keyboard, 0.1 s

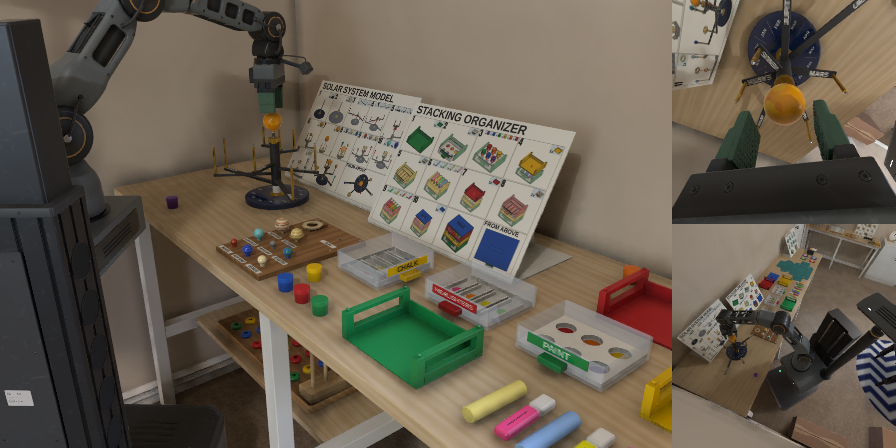R -168 276 1513, 0 100 0, -18 0 -98, 58. Base. Camera 1285, -1 37 93, 100 2 0

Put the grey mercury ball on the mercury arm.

-
